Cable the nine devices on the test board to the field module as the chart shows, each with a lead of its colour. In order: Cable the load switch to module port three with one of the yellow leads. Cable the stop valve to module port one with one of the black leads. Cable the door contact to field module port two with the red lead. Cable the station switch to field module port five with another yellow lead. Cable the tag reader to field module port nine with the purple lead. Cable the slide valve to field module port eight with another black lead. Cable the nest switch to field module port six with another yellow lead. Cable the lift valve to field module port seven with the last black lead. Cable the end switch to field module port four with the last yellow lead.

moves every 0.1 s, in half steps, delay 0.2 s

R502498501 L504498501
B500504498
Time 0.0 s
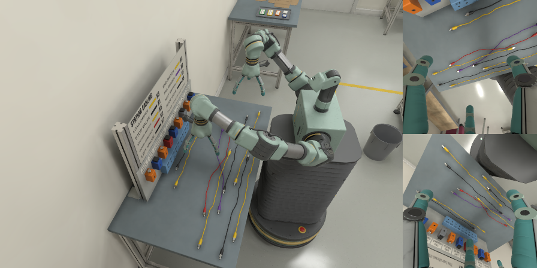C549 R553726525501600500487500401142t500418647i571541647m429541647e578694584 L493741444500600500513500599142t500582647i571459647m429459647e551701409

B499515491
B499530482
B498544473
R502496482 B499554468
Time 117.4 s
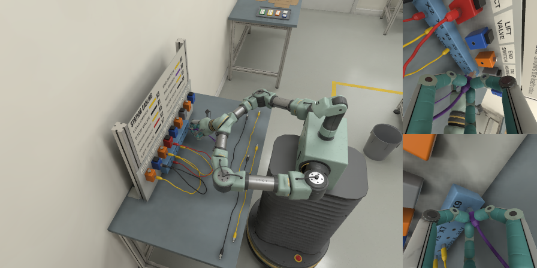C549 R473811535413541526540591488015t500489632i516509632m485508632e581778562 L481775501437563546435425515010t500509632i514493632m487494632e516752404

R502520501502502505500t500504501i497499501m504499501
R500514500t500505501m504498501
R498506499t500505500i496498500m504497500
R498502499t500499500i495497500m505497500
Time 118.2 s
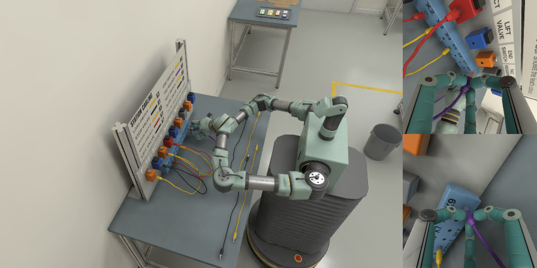C549 R474814535411534529532594489015t500484633i513507633m487507634e582783560 L481775500437563546435425515010t500509632i514493632m487494632e516752404

Rt500515490i483491485m519489485
Rt500516489i481489483m520488483
R498500499t500516489i482490484
R497502501i483490485m518489484
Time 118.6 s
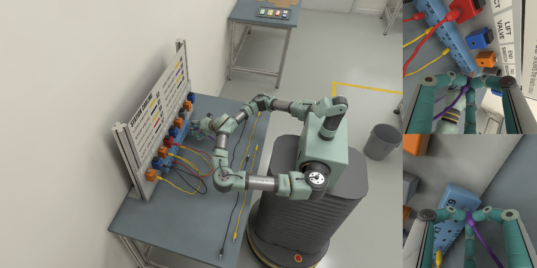C549 R473814536411534529532594489012t500484632i511507632m489507632e582783560 L481775500437563546435425515010t500509632i514493632m487494632e516752404

R493504502m518490485
R490504503
R485506505
R481506506
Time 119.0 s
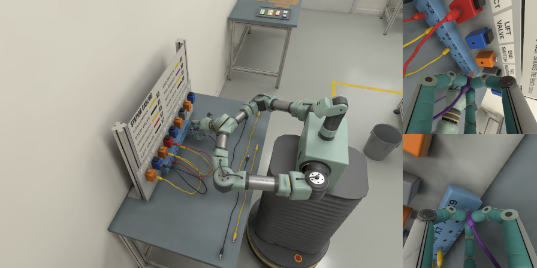C549 R473814536410534529532594489011t500485632i511506631m489506631e582783560 L481775500437563546435425515010t500509632i514493632m487494632e516752404

R480506508
hold
Ri483490486m519489485
R490508505
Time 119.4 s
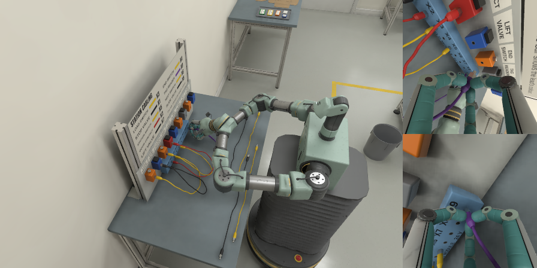C549 R471814536410533529532594489011t500485631i511506630m489506631e581783559 L482775500437563546435425515010t500509632i514493632m487494632e516752404

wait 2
R495508502
R500508500
R504508499
Rt500512493i486493490m515492489
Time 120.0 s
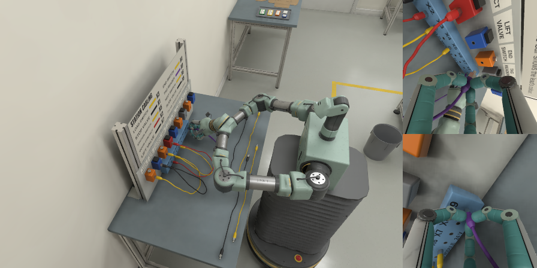C549 R471814536410533529532594489011t500485631i511506630m489506631e581783559 L482775500437563546435425515010t500509632i514493632m487494632e516752404

R504506499t500504498i495497497m506497497
R504506499t500500499i500501500m500501500
Rt500498499i501501500m499501500
R503504499t500498499i502502499m498502499
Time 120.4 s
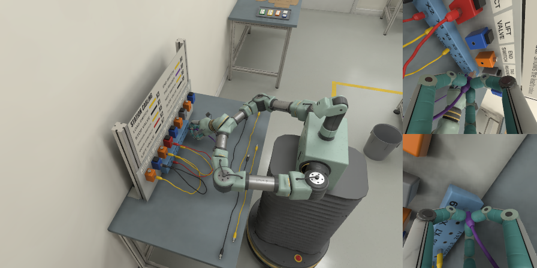C549 R472814536410533529532594489012t500484632i511505631m488505631e581783559 L481775500437563546435425515010t500509632i514493632m487494632e516752404

Rm499502500
Ri501501500m499501500
hold
hold
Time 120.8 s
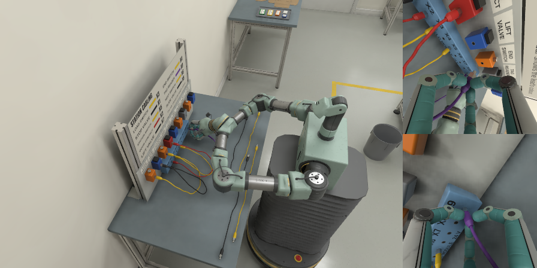C549 R472815536411534529533594489017t500480632i513507630m487507631e581783559 L481775500437563546435425515010t500509632i514493632m487494632e516752404

R504498499
R510496497
R524488492498500495500
R544474484497500490500
R567448477495502485500
R588424472493504483500i502501501m498501501
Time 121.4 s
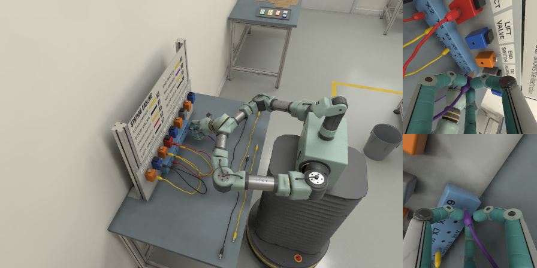C549 R473815536411535529533594489018t500480632i514507631m487507631e582783560 L481775500437563546435425515010t500509632i514493632m487494632e516752404

R599408467491508482500t500500501i502502501m498502501
R601400466491510482500m498502501
R601398468491510482500i502501501m498501501
R601398479493510483500i501501501e497440516
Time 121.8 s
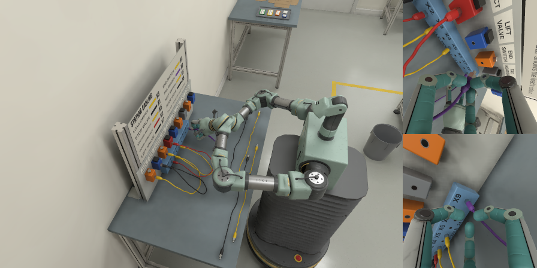C549 R485806532415544529541590485019t500481631i515508631m485508632e585779565 L481775501437563546435425515010t500509632i514493632m487494632e516752404

R601404502493512483500
R601416534493514483500 L504498501
R590434568491514482500 L512496515499500502500
R580452596491514482500 L521498535501498503500
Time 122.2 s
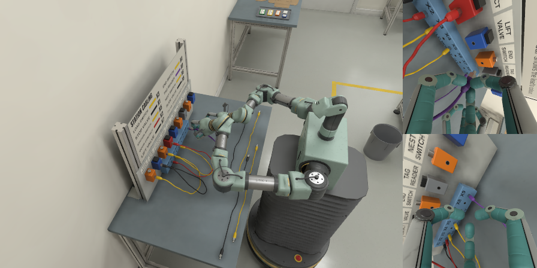C549 R504789529422553532549584478021t500481632i516509632m484509632e587768570 L481775500437563546435425515010t500509632i514493632m487494632e516752404

R570464614491516484500 L535498563
R565472623493516485500 L545500588501496503500
R562474624493516485500 L547502606501496504500
R562478624493514485500 L539506611502496505500
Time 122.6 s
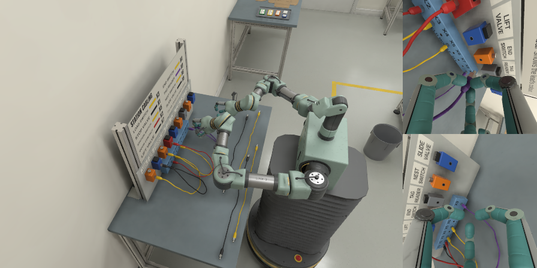C549 R515782542429561535554579471021t500481632i516509632m484509633e597761577 L483775505437563545436425514010t500509632i514493632m487494632e517751409

R561480621493514485500 L508516605502496505500
R560482619493514485500 L472528590502496505500
R555482609493516485500 L442536567502496505500
R548484598493516485500 L429538545502496505500
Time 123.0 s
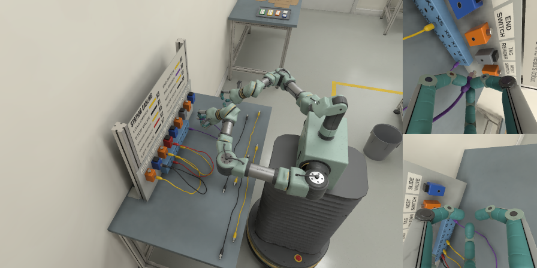C549 R526779565438569538558572462021t500481632i516509632m484509633e617755586 L489777525434561544437423512010t500509632i514493632m487494632e523752430

R537486575494514487500 L438530525
R528488552495510490500 L455520512503498503500
R518492528 L478508503
R509494512499504497500 L490502499
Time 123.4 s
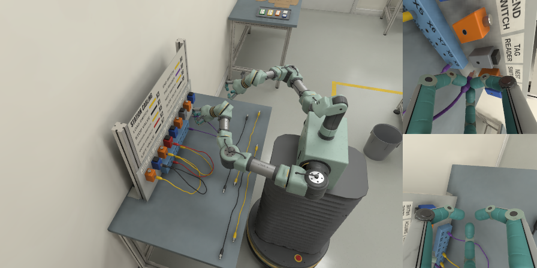C549 R533777579446575539560566455021t500481632i516509632m484509633e624753588 L479783532432559543439422511010t500509632i514493632m487494632e526755436

R504496501
hold
hold
hold
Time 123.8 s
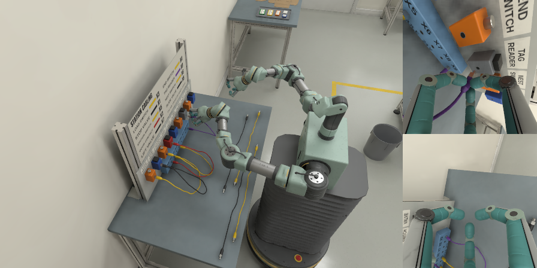C549 R535777583449577540560564452021t500481632i516509632m484509633e626752588 L476784533431558543439421510010t500509632i514493632m487494632e526756437

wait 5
R499496496
hold
hold
hold
L496494499
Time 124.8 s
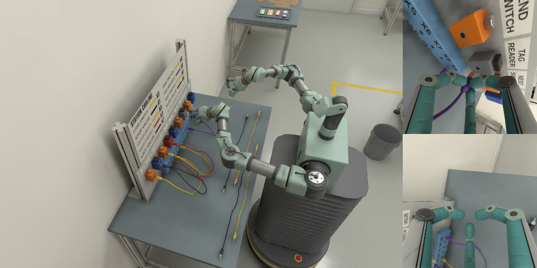C549 R535777583450577540560564452021t500481632i516509632m484509633e626752588 L476784533431558543439421510010t500509632i514493632m487494632e526756437

L493494502
L490494503
hold
L496496501
L496496501
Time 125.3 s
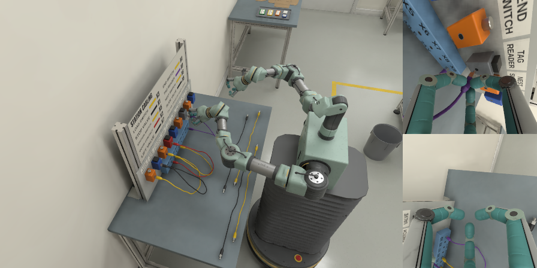C549 R535777583450577540560564452021t500481632i516509632m484509633e626752588 L475784534431558543439421510010t500509632i514493632m487494632e527755438

L496494501
L494496500
L494496500
L494496500
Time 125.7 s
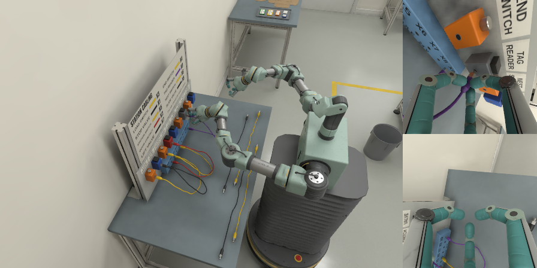C549 R535777583450577540560564452021t500481632i516509632m484509633e626752588 L474784534431558543439421510010t500509632i514493632m487494632e527755439

hold
Li487503491
Lm512502492
hold
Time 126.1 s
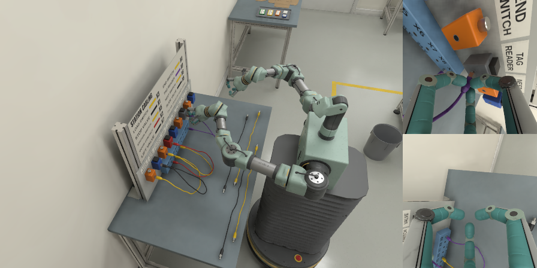C549 R535777583449577540560564452021t500481632i516509632m484509633e626752588 L473784535431558543439421510010t500509632i514493632m487494632e527755439

hold
L497496497503494510500t500496498i482506486m518505487
L496496499507490517500t500491495i477509480m523508481
L496496499511486523500t500491494i476510479m523508480
L494494498512484526500t500494496i481508485m518508486
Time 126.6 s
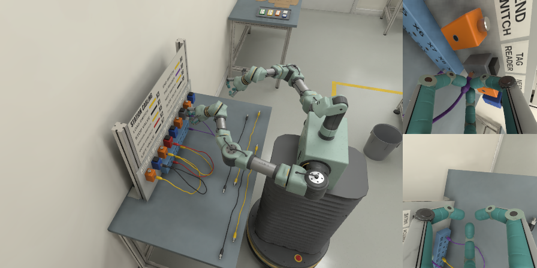C549 R535777583450577540560564452021t500481632i516509632m484509633e625752588 L473784535431558543439421509010t500509632i514493632m487493632e528755439

L498496495510484525500t500499499i493503496m507503496
L500496494508486524500t500502501i501500500m499500500
L503498492509486522500t500504501i502499500m498499500
L506498494509488522500t500506501i503498500m497498500
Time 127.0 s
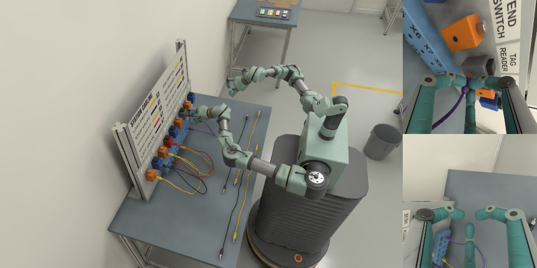C549 R535777583449577540560564452021t500481632i516509632m484509633e625752588 L472783535420545540451413499009t500507631i514492632m486494632e529759441

L508506496507490515500t500506500i504498500m497497500
L509512499t500509500i505497500m496497500
L506516500i503498500m499498500
L504518499t500496501i496501501m504501500
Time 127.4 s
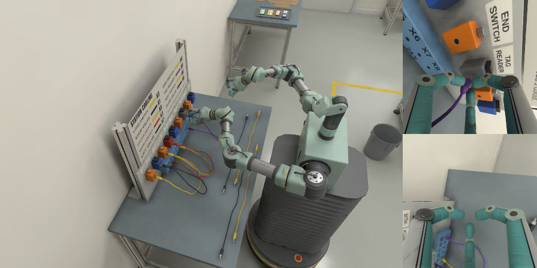C549 R535777583450577540560564452021t500481632i516509632m484509633e625752588 L472783534414535536460409493017t500513632i517491632m484492632e530762442

Lt500495501i496502501
L499506497m504502500
Lt500501500i495503500m504502500
L498500499m504502501
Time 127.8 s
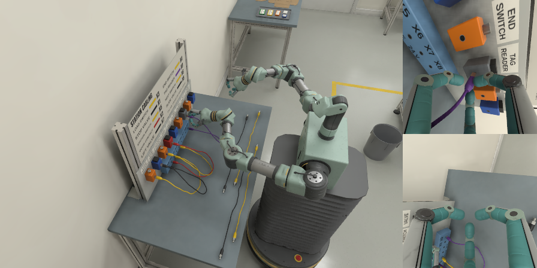C549 R535777583450577540560564452021t500481632i516509632m484509633e625752588 L472786535413534536461408492018t500514633i517490633m485491632e530764443

Li498501500m504502500
Lt500494497i493504495m506504495
L499496497t500488492i486508488m513508488
Lt500483488i481511482m518511482
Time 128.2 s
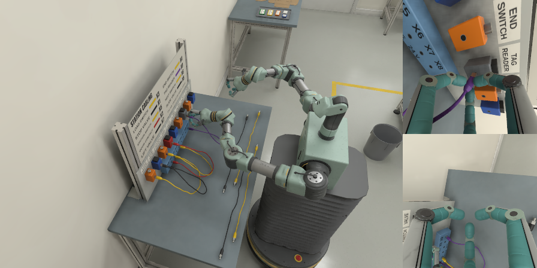C549 R535777583449577540560564452021t500481632i516509632m484509633e625752588 L472786535413534536461408492014t500516633i514492633m488493633e531764443

Li482511484m517510484
L501502498t500484489
L498504499i483510486m516509486
L496504501
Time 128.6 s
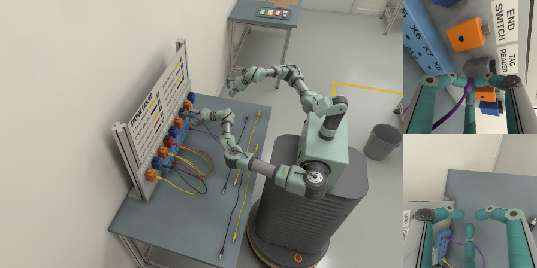C549 R535777583450577540560564452021t500481632i516509632m484509633e625752588 L472785535413533536462408492011t500515632i512493631m489494631e531764443

L491504501
R501498498 L486504504
L482506504
L480506503t500485490i484510488m516510487
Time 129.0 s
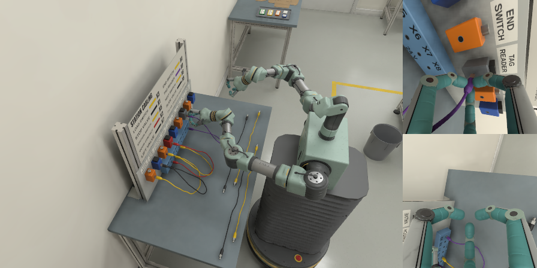C549 R535777583449576540560564452021t500481632i516509632m484509633e625753588 L472785535412533536462408492011t500514631i512493630m489494630e531764443

hold
hold
Li483510487m517510486
hold
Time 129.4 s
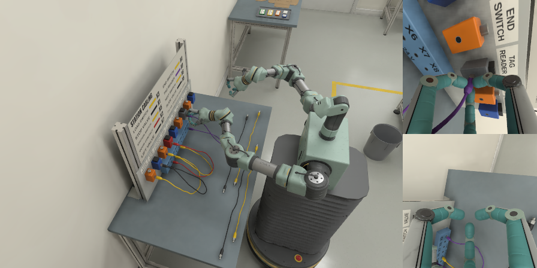C549 R535777583449576540560564452021t500481632i516509632m484509633e625753588 L470785536413533536462408492011t500514631i512493630m489494630e531763444

hold
R501490498497504497500 L494508498
R505480498494508494500 L499508496
R512466491493516491500 L504506495501500498500
R518460485491520490500 L504506495t500489493i487508490m513508490
R528466476493524491500 L505506498t500496497i495503497m505503497
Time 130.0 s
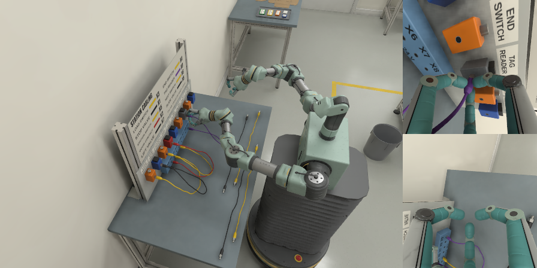C549 R536775583452578540560562450021t500481632i516509632m484509633e624752588 L470785536412533536462408492011t500514631i512493630m489494630e531764444

R537478468492526493500 Lt500500499i500499500m500499500
R541494463492526493500 L506504496t500501499i501498500m499498500
R542504464492526493500 L509502493499500497500t500502500i502498500m498498500
R541516463492526493500 L526492488496502488500
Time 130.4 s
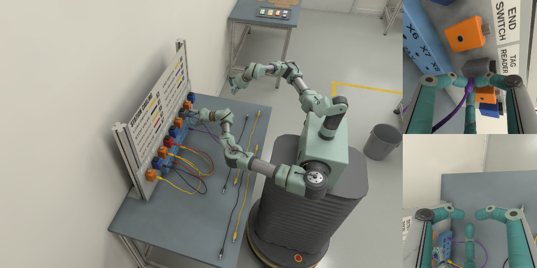C549 R541771579462582542554557438021t500481632i516509632m484509633e621745587 L471786536413533536462408492014t500517632i513493631m488494631e531764444

R541522463494526494500 L545482480493506478500t500500499
R539526463496526494500 L576466472489508466500
R536528464496526494500 L598456463487510459500m498499501e480466474
R534530465498528495500 L614458447484510454500t500501501i501499501m498498501e479468469
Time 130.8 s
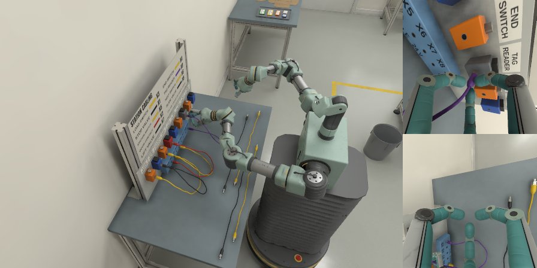C549 R547774574470585543548553430021t500481632i516509632m484509633e621742587 L475785534416540536455411494017t500518631i514492631m487493631e530764442

R533530467499528497500 L615468433485506452500m498498501e479470465
R533532467501528498500 L599488412485500452500i502499502e477474462
R532532469503528499500t500496500i504502500m496503500 L578506398484490454500m499499501
R532536469506526500500t500495500i505503500 L562522386484478460500
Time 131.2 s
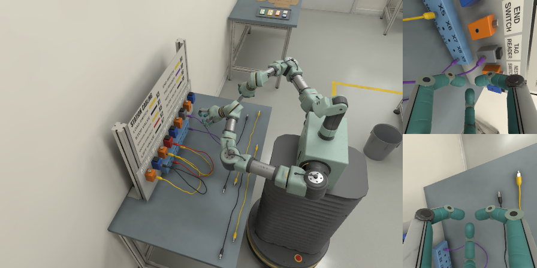C549 R552779569478586546538551422021t500481632i516509632m484509633e619739586 L493781526430561536435424503020t500519632i515491631m485491632e526759437

R530538470508526501500i504502500 L554532379486468467500
R527544471510526501500m498501500 L548538377487460476500m499500500
R526548475510526501500 L546540376486454485500t500504500i504498500m496498500
R523550478512526502500 L546542376487450489500t500506501i505497500m494497500
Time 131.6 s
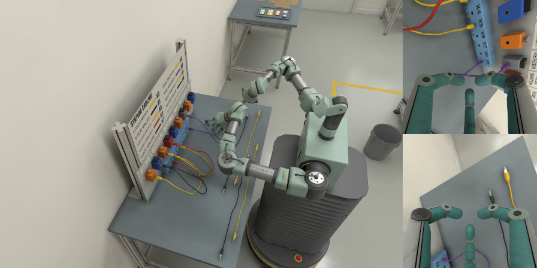C549 R557786565485585551526553419031t500476632i520512632m480512633e616737585 L503785508441577524420440500021t500519632i516491633m484490633e522755428

R519550481512524502500 L548540377488450492500
R514550484514524503500 L549538375489448494500t500503500
R511552487514522503500 L547536374489450496500
R510554491516522503500 L545536372488448498500
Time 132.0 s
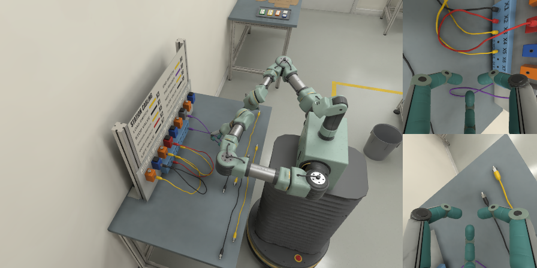C549 R561794562492581558514559420031t500476632i520512632m479512633e609735583 L511792488442582505419444483032t500524633i521488633m479488633e520745421

R506554494514522503500 L545538372487450500500e505446485
R505554498512520502500 L545542374487448502500
R502554501510516501500e462536487 L542546377486450504500
R501554503e477546494 L533558382486450504500
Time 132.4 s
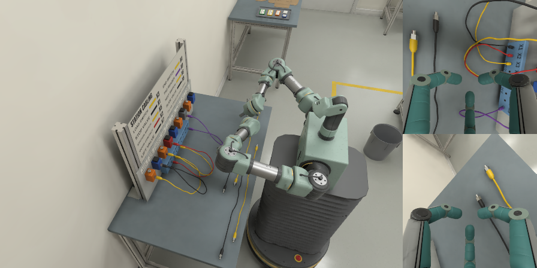C549 R562804561499575566502566425031t500476632i520512632m479512633e598737578 L519799465445581482427442463034t500525632i521488633m478487633e520731417

R501554503504504501500e487550500 L522568391485450505500
R501550503502502501500e492550499 L508578405485452505500
R501544503 L495576424485452507500
R502532501 L487564447487458506500
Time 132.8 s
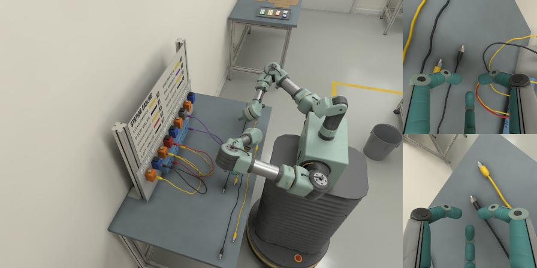C549 R562812562502573568498568427031t500476632i520512632m479512633e596742577 L523808449450578464439438451034t500525632i521488633m478487633e521729417

R503520499 L486546467490466505500
R503510499 L491526484494478504500
hold
hold
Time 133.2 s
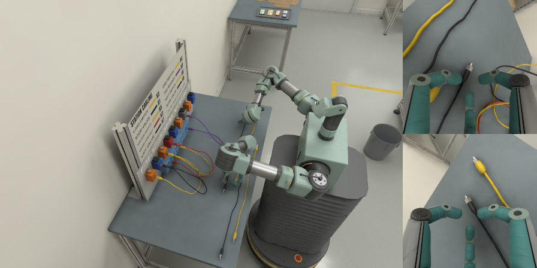C549 R562818563502573568498568427031t500476632i520512632m479512633e595747577 L522818440457574448453432443034t500525632i521488633m478487633e520735419

L501498498500500500500
hold
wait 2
R502502511 L493504489500502500500
R504508525500502500500 L485510482500506500500
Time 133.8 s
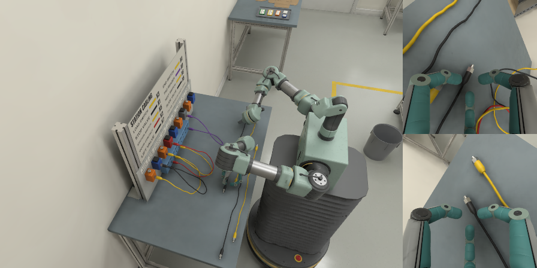C549 R563818563502573568498568427031t500476632i520512632m479512633e595748577 L522819439458573446455432443034t500525632i521488633m478487633e521736420

R504520536 L481522476500508500500
R504528536 L482528479500508500500
R503530527 L489530483
R501524515 L494524492
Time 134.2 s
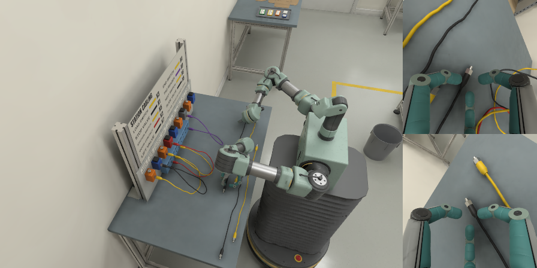C549 R563820567503573568497568427031t500476632i520512632m479512633e599752580 L519821437457573447453432444034t500525632i521488633m478487633e519739416

R501514504 L499514496
hold
hold
Rt500505500i497500501m503500501 Lt500495500i497500500m504500500
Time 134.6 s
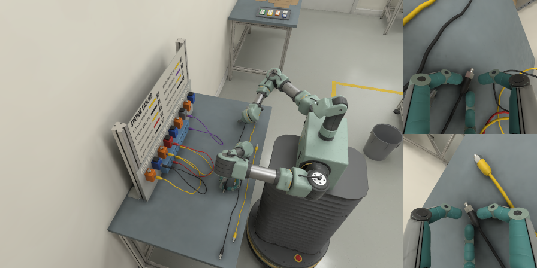C549 R563824569503573568497568427030t500476632i520511632m480510632e601754580 L518825436456573448452432445033t500525632i521489632m478489632e519742415

Rt500506500i496500501m504500501 Lt500494500i496501500m505501500
Ri496500501m504500501 L499504496
Rt500504500i495500500m505500500 Lt500496500i496500501m504501501
Rt500503500i495500500m505500500 Lt500497500i496500501m504500501
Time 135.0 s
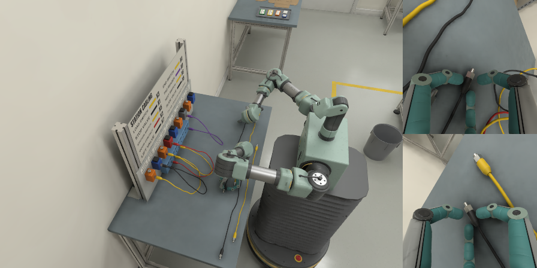C549 R563824569502574568497568426025t500480632i519509632m481509632e601755580 L518825436456573448452432444027t500521632i520491632m480490632e519742415

Rt500503500i495500500m505500500 Lt500497500i496500501m504500501
Rt500503500i496500501m504500501 Lt500497500i495501500m505501500
Rt500504501i500502501m500502501 Lt500496500i495501500m505501500
Rt500504500 Lt500496500i499498500m501498500
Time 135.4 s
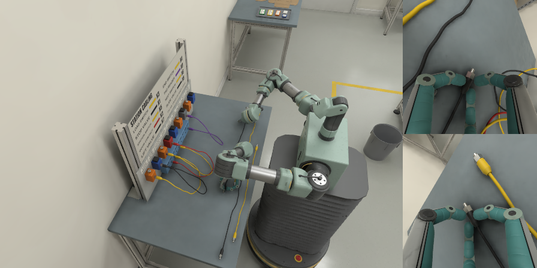C549 R563824569502574568497568426016t500484632i515506632m485506632e601755580 L518825436456573448452432445019t500517632i516493632m484493633e518742415

Rt500504500 Lt500496500i500498500
Rt500505499 Lt500496500
Rt500502498i496500498m504500498 Lt500496500m500498500
Rt500503497i494498497m506498497 Lt500501500i499499500m501499500
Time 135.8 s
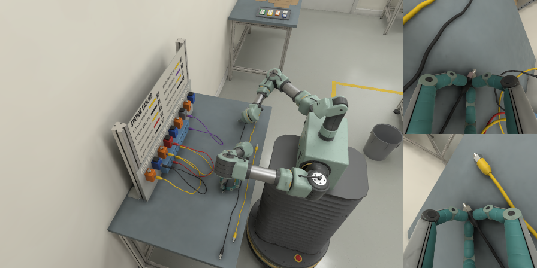C549 R563824569502574568497568427013t500488633i515506632m486506632e601755580 L518825436456573448452432445013t500512632i514494633m485494633e519742415

Rt500502498 Lt500498499i495501498m505501498
Rt500502499i493498497m506498497 Lt500498498i494502497m506502497
Rt500502499i492498496m507498497 Lt500497498
Lt500496498i493502496m506502497
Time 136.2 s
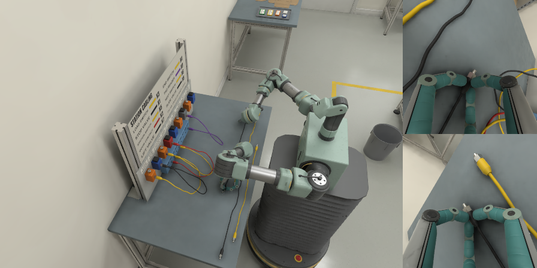C549 R563824569503574568497568427011t500489631i515506632m486506632e601755580 L518825436456573448452432445012t500511632i514493633m486494632e519742415

Rt500503499i491498495m509498496 Lt500496498i492503495m507502496
Ri490497494m509498494 Li491503495m508502496
Rt500504499m510497494 Lt500496498i490504494m509503495
Li490504493m510503494
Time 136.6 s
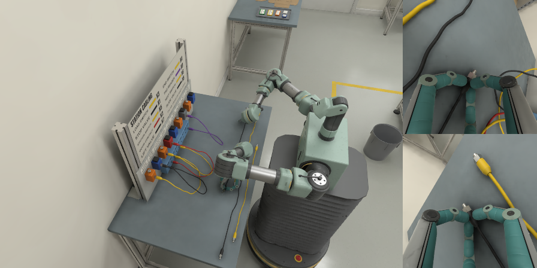C549 R563824569503573568497568427011t500490631i514506633m486505632e601755580 L518825436456573448452432445011t500509631i514494633m486494632e519742415

R499494497 L503490499t500496498
R492482497i489497493m511497493 L503470503e501482498
R484460498502494501500 L504438508504506501500e503454491
R472436501503482503500 L508402513511516506500t500498499i489504492e507424479
